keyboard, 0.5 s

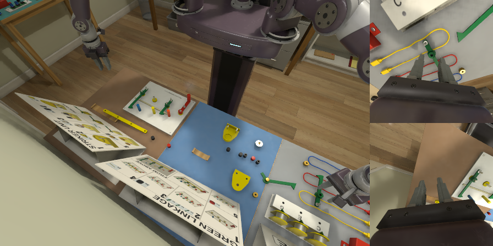R -416 586 708, 0 100 0, 100 0 -1, 30. L 485 674 124, 0 100 0, -38 0 93, 37. Base. Camera 727, -2 85 53, 100 3 0

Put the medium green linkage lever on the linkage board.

L> a2 f4
